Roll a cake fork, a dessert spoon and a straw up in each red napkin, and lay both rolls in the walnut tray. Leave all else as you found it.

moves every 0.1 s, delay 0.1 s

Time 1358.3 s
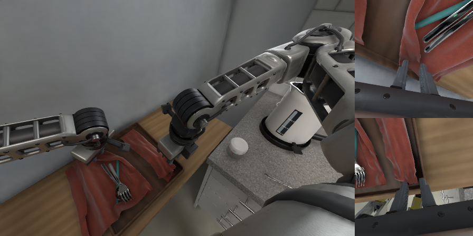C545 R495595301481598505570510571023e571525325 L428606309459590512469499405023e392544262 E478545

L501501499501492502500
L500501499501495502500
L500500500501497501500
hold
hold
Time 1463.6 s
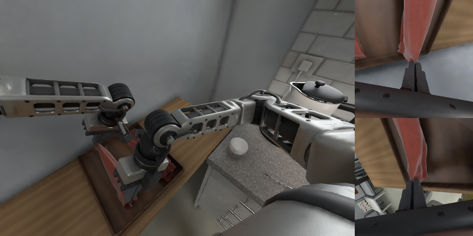C545 R468597275457583464564556552002e559561321 L428597318440579492438447442002e413524278 E478545

R503503503 L504503503
R503503502 L503502502
R502502501 L502502502
L501501502
hold
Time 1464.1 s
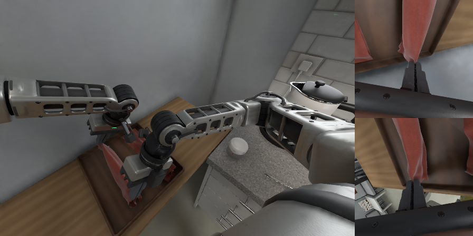C545 R470599276456582463563557552002e561562321 L430598319440579492438447442002e415525279 E478545

L500500500
hold
hold
R501500501 L501501500
R502501502 L501502501
R503502503 L502502502
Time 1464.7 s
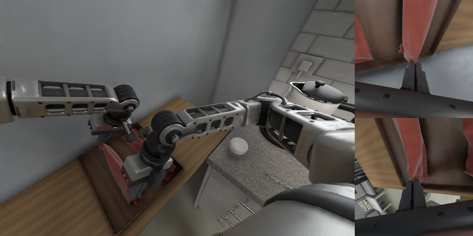C545 R470599277457582463563557552002e562562320 L430599320440579492438447442002e415525279 E478545

R503504503 L504502503
R504504504499500501500 L505503504
R505504505 L505504504
R505504505500500500500 L505504504
R505505504 L504504504
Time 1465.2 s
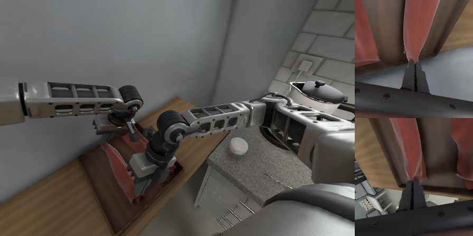C545 R472601279456582463563558552002e565562320 L432600321440579492438447442002e418527281 E478545

R505505504 L504504503
R505505504 L504505503
R505505504 L504505503
R505504504 L504505503
R504504504 L503504504
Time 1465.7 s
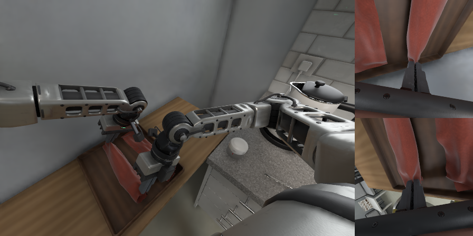C545 R475603281456582463563558552002e569562318 L434603323440579492438447442002e421529282 E478545

R504504503 L502504504
R503504502 L502504502
R502503501 L501503501
hold
hold
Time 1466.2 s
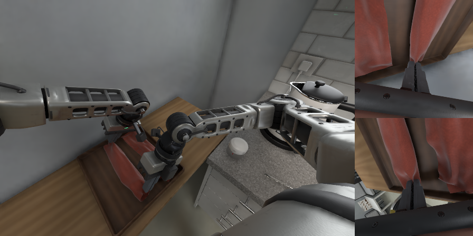C545 R476605282456582463563558552002e571562318 L435604324439579492438447442002e422530283 E478545

L501500500
hold
hold
hold
hold
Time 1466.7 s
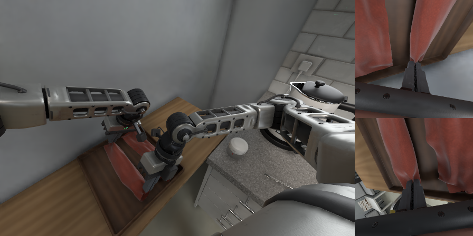C545 R476605282456582463563558552002e571562318 L435604324440579492438447442002e422530283 E478545

hold
R501501501 L500501500
R501502501 L500501501
R501503501 L500502501
R500503501 L501502501
R500503501 L501502501
R500503501500500500514 L501502501500500500514
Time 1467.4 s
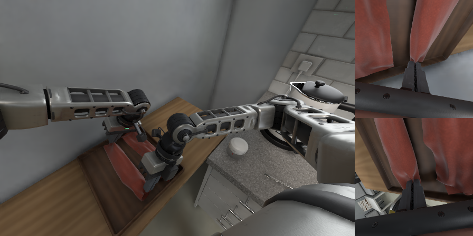C545 R476606283456582463563558552002e571563317 L436605325440579492438447442002e423531283 E478545

R500502500500500499506 L500501501500500500506
L500500500
R500500500500500500496
hold
hold
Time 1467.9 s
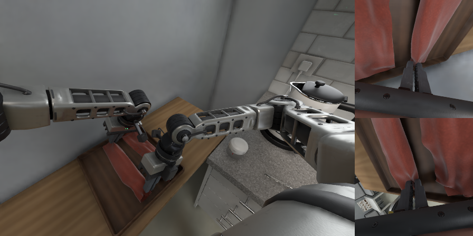C545 R477607283457582463563557552006e571563317 L436606325440579492438447442006e423531283 E478545

R500499500500500500504 L500500500500500500504
hold
hold
hold
hold
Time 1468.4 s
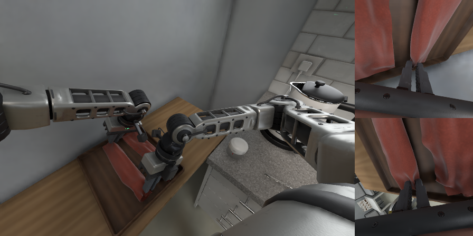C545 R477607283457582463563557552010e571563318 L436606325440579492438447442010e423531283 E478545

hold
R501499501 L501499501
R502498502 L502497501500500500504
R503495503 L504494502
R504492504500500500505 L505493502
R504491504502500499500 L505492502501500498500
R504490503504499497500 L505491502503500497500
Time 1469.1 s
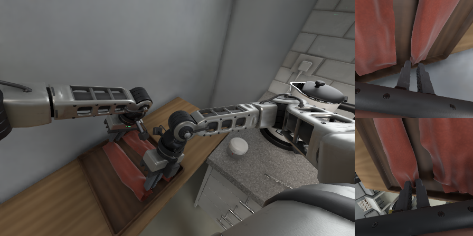C545 R478604285457582463564557552015e573561318 L438603326440579492438447442014e424530283 E478545

R505490503505499496500 L506490501504499496500
R505490503505500496500 L506490500504499495505
R504491501505499496500 L505491500503500495500
R503492500504499496500 L504492500503500496497
R502493500503500497500 L502493500
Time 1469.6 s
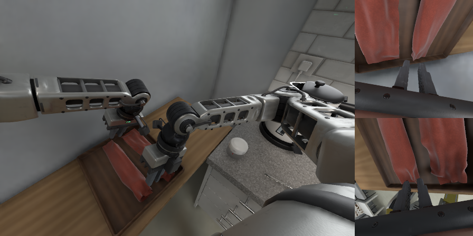C545 R480599286463588470566547558015e570556321 L441598326447585497434457438019e420526282 E478545

R502495500502500498500 L502495499502500498500
hold
hold
hold
hold
hold
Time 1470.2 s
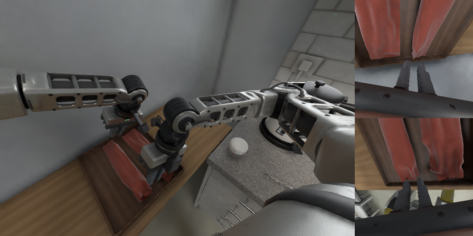C545 R481597286465590473568544559015e569555321 L441596326449586499434460437015e419525281 E478545

hold
R502497501501500499505 L499497497501500498506
R505494501502499498513 L497493492502500496518
R508491502503499498500 L495488486503500493500
R512490503504499497510 L495485481504500490515
R514489505505499496500 L494484477505500488500
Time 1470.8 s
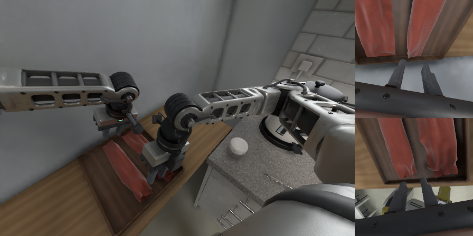C545 R485594287469592476568539562038e570552322 L440592320458591503430470436048e409521275 E478545

R515489507506499495511 L493484473505500487508
R516489508506499495500 L491487470502501489500
R517489509506499496508 L489490468500502492506
R517489510505499497500 L490492468499502494500
R516489509504499497508 L491491467499501495507
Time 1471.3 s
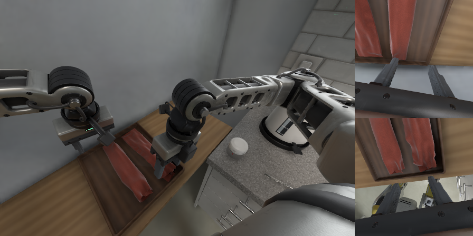C545 R493588291476596486569527567057e574546323 L435585304475596509424486436062e390517259 E478545

R516491509503499497500 L491491466498501495500
R517492509503499498508 L490491466498502494507
R517493510503499498500 L491492466498502494500e481497465
R517494510503499498508 L492493466499502495506
R517495510503500498500 L492495465499502495500
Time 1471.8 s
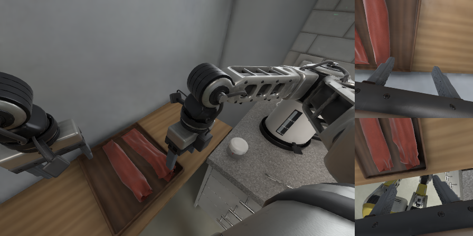C545 R503583296480598491569521569081e582541320 L430580285486599507421493439082e379516240 E478545

R517495510504500498506 L491495465498501495505
R516496510504499498500 L490496466498501495500
R515497510503499498503 L491498469498501495503
R512497507 L494499477499501497500
R507497504501500499500 L498499485499501498500
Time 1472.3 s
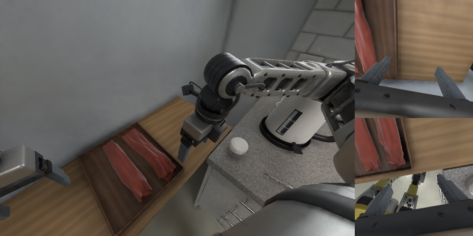C545 R511581302483598496569515571090e591538316 L426578268495600506419499441090e373520219 E478545

R503499502 L499500492
hold
L500500500
hold
hold
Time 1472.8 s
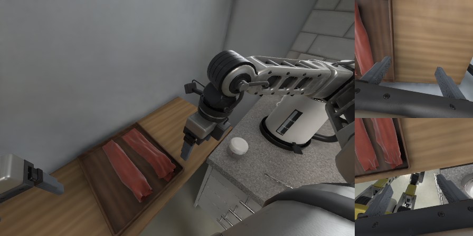C545 R512580302483599497569514571090e591538315 L425578266496600505419499442090e373521217 E478545

hold
hold
hold
hold
hold
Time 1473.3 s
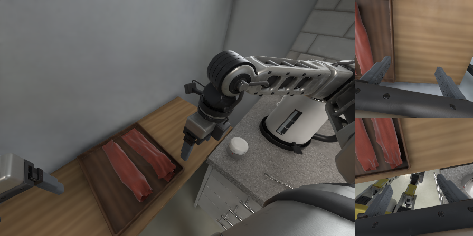C545 R512581302483599497569514571090e591538315 L425578266495600505419499442090e373521217 E478545

hold
hold
hold
hold
hold
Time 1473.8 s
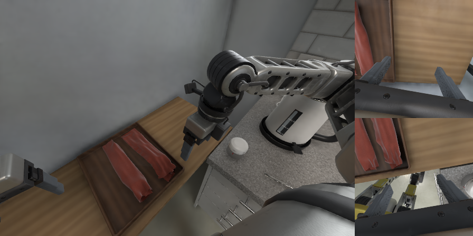C545 R512581302483599497569514571090e591538315 L425578266495600505419499442090e373521217 E478545

done
